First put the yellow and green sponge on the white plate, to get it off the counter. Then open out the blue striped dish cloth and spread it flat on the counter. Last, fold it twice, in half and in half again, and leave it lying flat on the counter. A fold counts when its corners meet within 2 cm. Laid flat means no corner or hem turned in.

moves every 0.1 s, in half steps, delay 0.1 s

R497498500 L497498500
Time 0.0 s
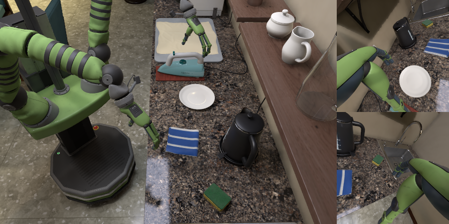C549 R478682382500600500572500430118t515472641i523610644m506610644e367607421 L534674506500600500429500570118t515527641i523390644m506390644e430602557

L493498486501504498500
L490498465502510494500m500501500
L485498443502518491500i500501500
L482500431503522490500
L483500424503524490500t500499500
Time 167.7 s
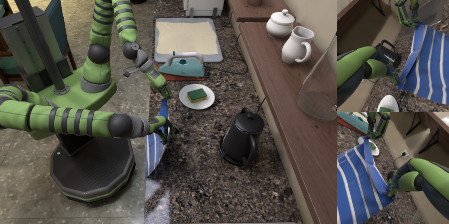C549 R500695384532595496567480571000t515536646i523548643m506550643e373641374 L500696444533594504432521570000t514462645i522458643m506455644e439601540

R555526499501500493500 L557526500499500492500
R556524502501500493500 L556526502
R554524503501500493500 L553526502499500494500
R551526504 L553524502499500494500
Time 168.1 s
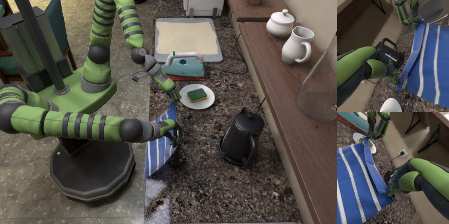C549 R509700384536593497566477571000t515536646i523548643m506550643e381647375 L510700443536593504433523570000t514462645i522458643m506455644e441601534

R550526502499500494500 L548522501499500494500
R548526501499500494500 L547522503499500494500
R547524500499500494500 L546522501499500494500
R546522501499500494500 L546520501499500494500
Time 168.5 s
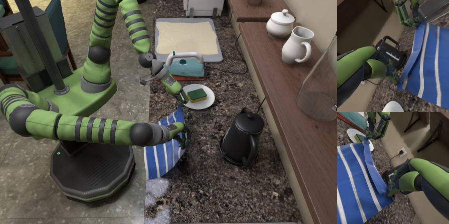C549 R518704384538592497566475571000t515536646i523548643m506550643e388654377 L518704444539592504434525570000t514462645i522458643m506455644e444602529

R544520503499500494500 L543520502499500494500
R542520503499502494500 L540518502499500494500
R540518505499500494500 L538518501
R537516502499500494500 L538516501499500494500
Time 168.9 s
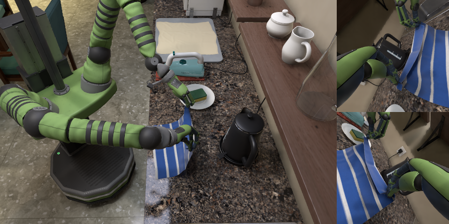C549 R526708384541591497565473571000t515536646i523548643m506550643e395660380 L526708444541591504434527570000t514462645i522458643m506455644e447603524

R536516501 L536518501
R534514500499500494500 L533516501
L522510502500500497500
hold
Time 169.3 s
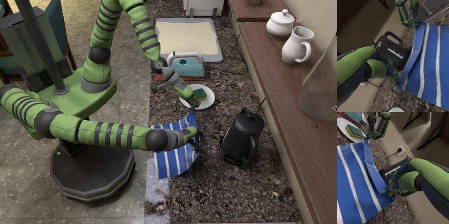C549 R532710384543590497564472571000t515536646i523548643m506550643e401666383 L532711444543590504435528570000t514462645i522458643m506455644e450605520

L502500501
R497498500
hold
hold
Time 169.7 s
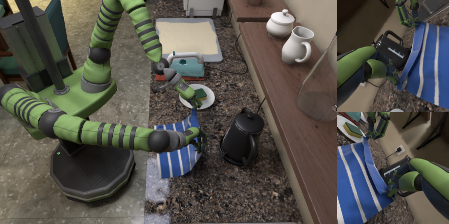C549 R534711384544590496564471571000t515536646i523548643m506550643e402668384 L534712444544590504435529570000t514462645i522458643m506455644e451605519

hold
hold
L497496500
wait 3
R491498495500498503500 L487496494502498501500
R488496490501496506500 L478496489500496503500e489496485
R483498486499494507500 L466496485501496506500e484494482
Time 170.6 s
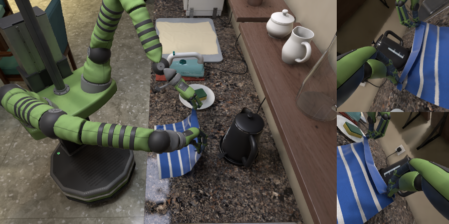C549 R534711384544590497564471571000t515536646i523548643m506550643e402668384 L534712444544590504435529570000t514462645i522458643m506455644e451605519

R481498485500492510500 L462496484499494507500
R480498483500492510500 L460498485499494507500
R480498481500492510500 L460498485499492507500
R480500481500490510500 L459500487499492507500
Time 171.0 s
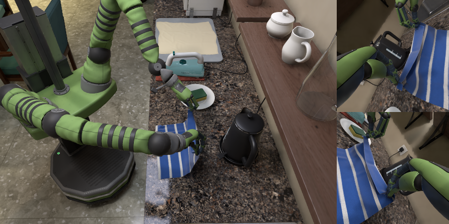C549 R531711382540592498563474574000t515536646i523548643m506550643e404669386 L529711441540591505432527568000t514462645i522458643m506455644e448604518

R477504484498490512500 L457498486501492508500
R476508485498492512500 L456500487501492508500
R472514487498496512500 L458502488500492510500
R469520490498500512500 L456508490500494510500
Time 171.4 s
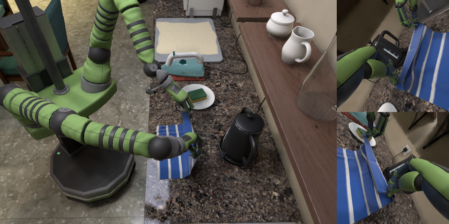C549 R528712379534594500560478577000t515536646i523548643m506550643e408673390 L522712439536593506428524565000t514462645i522458643m506455644e446603516

R465526495499500514500 L458514491500498513500
R462530499499500514500 L458524494499500514500
R461534504499500514500 L460532495497500516500
R460534501500500513500 L463538498497500516500
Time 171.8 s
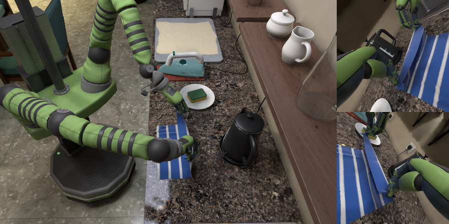C549 R523716378528596499561483578000t514536646i523548643m506550643e406672388 L516714438530595507425519563000t514462645i522458643m506455644e445603516

R463532501500500513500 L463540498499500514500
R464532499500500513500 L463538498499500514500
R467530499498500512500 L463536498499500514500
R467528499498500512500 L463534498499500514500
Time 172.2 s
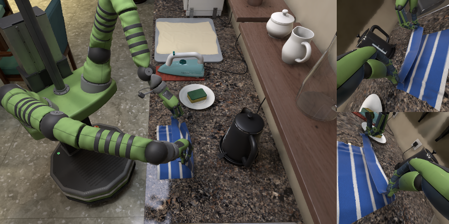C549 R518722378521598499562488577000t514536646i523548643m506550643e402670383 L510720437522597506424513563000t514462645i522458643m506455644e446603514

R467528499498500512500 L464534499500500513500
R470528499498500512500 L466534498498500512500
R473526498500500510500 L468532497498500512500
R474524500500500510500 L470528496498500512500
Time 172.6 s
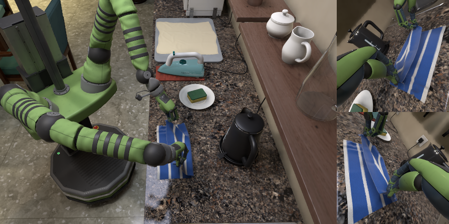C549 R513727377515599498563493577000t514536646i523548643m506550643e400668381 L504726437515599505423508563000t514462645i522458643m506455644e447604511

R474522497500500510500 L471526497500500510500
R476520498 L473526498500500510500
R478518498499500507500m500496498 L477524499498500509500
R484512500 L484516500
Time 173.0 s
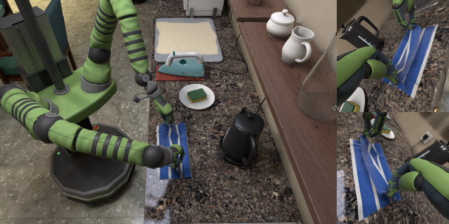C549 R509731377509600497563496578000t514536646i523548643m506550643e399668380 L499731436509599505423504563000t514462645i522458643m506455644e448605509

hold
hold
hold
hold
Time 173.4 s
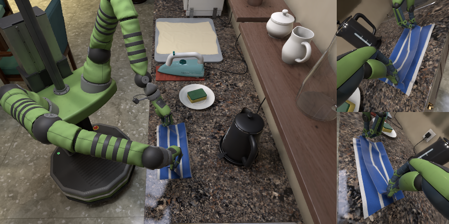C549 R507733377507600497563498578000t514536646i523548643m506550643e398668379 L497733436506600504422502563000t514462645i522458643m506455644e449606508

hold
R493498499499502502500 L497498500500502500500
R488498498 L496498499500502503500
R485500496500504503500 L494498498500504503500
R483502496500504503500 L494500498500506503500
R483504496499506504500 L494502498500506503500
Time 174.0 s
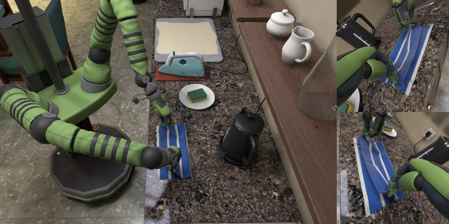C549 R505733376506600497564498577000t514536646i523548643m506550643e397667379 L497733436505600504423501564000t514462645i522458643m506455644e449606508

R483506496499506504500 L493504496499506504500
R481508498499508504500 L493506496501506506500
R481510498501508506500e490502490 L493508496501506506500
R481512498501506506500 L493512496501506506500e501506483
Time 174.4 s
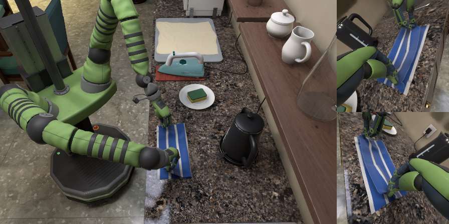C549 R503734375504600496567500574000t514536646i523548643m506550643e395665377 L496734435503600504425500567000t514462645i522458643m506455644e449606508

R483514496501504506500 L491514495498504506500
R485516496499502507500 L492516494498502506500
R487518497 L492518494498500506500
R489518501501500506500 L494520495501500506500
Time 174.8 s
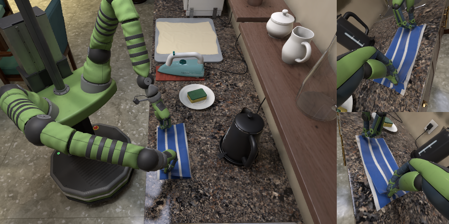C549 R500737375500600496569503573000t514536646i523548643m506550643e394666376 L495736434500600503427498568000t514462645i522458643m506455644e450607506

R490518502499500504500 L495520496501500506500
R495516503499500504500 L497518497
R496514505499500504500 L497516497
R499510504 L497510500499500502500
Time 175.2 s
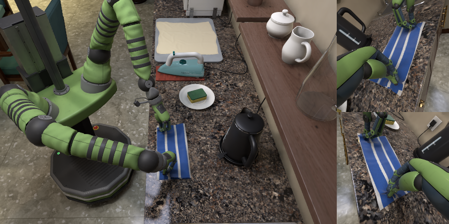C549 R499740375498600496569505573000t514536646i523548643m506550643e394667376 L494740433497600504427495568000t514462645i522458643m506455644e451608504

hold
hold
hold
hold
hold
